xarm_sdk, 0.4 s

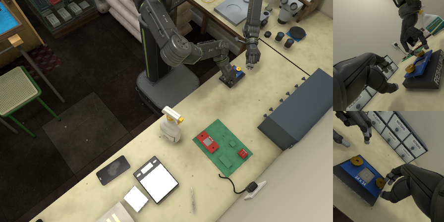R 488 -23 868, 0 0 -100, 100 9 0, 25, tips 13 21 104, 21 58 105, 6 59 104, -8 34 52, -18 33 47. L 515 114 879, 49 -51 -71, -49 51 -71, 38, tips 13 -14 105, 20 -65 105, 5 -64 105, -8 -34 55, -18 -33 50. Base. Camera 783 -713 1903, -32 28 -90, 67 75 0
right.set_servo_cartesian([487.8, -22.8, 867.7, -179.9, -0.1, 95.4])
right.set_gripper_position(261)
right.move_thumb(12.7, 21.3, 104.4)
right.move_index(21.2, 58.5, 105.1)
right.move_middle(5.7, 58.7, 104.4)
right.move_ring(-8.3, 34.0, 52.0)
right.move_little(-18.0, 32.8, 47.3)
left.set_servo_cartesian([515.3, 113.9, 878.8, -135.1, 0.0, -135.9])
left.set_gripper_position(400)
left.move_thumb(12.8, -13.8, 104.6)
left.move_index(19.8, -64.6, 105.2)
left.move_middle(5.3, -64.2, 105.4)
left.move_ring(-8.2, -33.6, 55.2)
left.move_little(-18.2, -32.8, 49.8)
base.move(0.0, 0.0, 0.0)

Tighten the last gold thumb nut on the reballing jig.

right.set_servo_cartesian([488.8, -12.0, 867.3, -179.7, 0.2, 110.0])
right.set_gripper_position(418)
right.move_thumb(13.0, 13.1, 104.3)
right.move_index(20.2, 65.5, 105.1)
right.move_middle(5.1, 65.1, 104.7)
right.move_ring(-8.2, 34.0, 54.0)
right.move_little(-18.0, 32.8, 48.3)
left.set_servo_cartesian([516.0, 114.8, 878.4, -135.1, 0.0, -135.9])
left.set_gripper_position(402)
left.move_thumb(13.5, -13.7, 104.9)
left.move_index(19.2, -64.1, 105.2)
left.move_ring(-8.2, -33.9, 54.9)
left.move_little(-18.2, -32.7, 49.2)
base.move(0.0, 0.1, 0.0)
